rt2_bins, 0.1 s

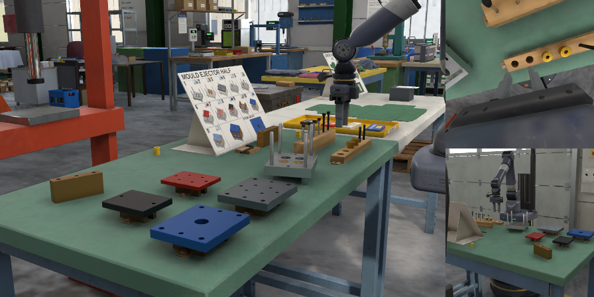R 395 58 968, 0 1 -100, -3 -100 -1, 37. Base. Camera -66 1542 1252, 50 -83 -23, -86 -51 -1

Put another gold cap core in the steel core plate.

0 126 112 120 127 128 128 169 128 128 128
